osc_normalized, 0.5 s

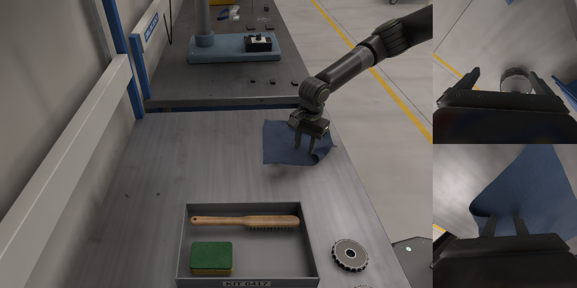R 334 -582 914, 0 1 -100, 6 -100 -1, 38. L 641 234 995, 0 0 -100, 0 -100 0, 110. Camera 1010 -242 1547, -50 -57 -65, -72 69 -5

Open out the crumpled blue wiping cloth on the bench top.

[-0.007, 0.108, 0.008, 0.029, -0.005, -0.007, -0.48, 0.001, -0.001, 0.000, 0.000, 0.000, 0.000, -1.00]
